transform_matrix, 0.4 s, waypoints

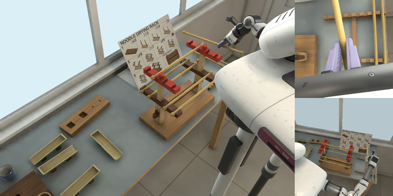R 746 -320 239, 51 26 -82, 47 -88 1, 11. Base. Camera -159 610 1100, 61 -32 -72, -47 -88 0
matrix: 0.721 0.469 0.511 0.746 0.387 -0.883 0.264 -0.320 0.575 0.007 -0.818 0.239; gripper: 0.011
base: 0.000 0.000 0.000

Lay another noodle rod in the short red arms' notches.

matrix: 0.456 0.829 0.323 0.704 0.677 -0.559 0.478 -0.242 0.577 0.001 -0.816 0.349; gripper: 0.000
